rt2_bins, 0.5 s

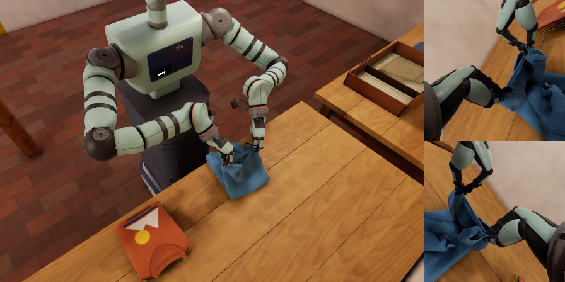R 488 -39 930, 15 4 -99, 96 24 16, 0, tips 11 28 105, 18 38 104, 3 39 106. L 504 78 931, 13 -7 -99, -86 49 -15, 1, tips 13 -28 104, 18 -41 105, 4 -42 106. Base. Camera 880 -405 1713, -49 38 -78, 61 79 0

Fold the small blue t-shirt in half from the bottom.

0 122 130 126 128 126 128 254 128 128 128 128 128 128 128 128 128 122 129 126 127 127 128 255 128 128 128 128 128 128 128 128 128 128 128 128
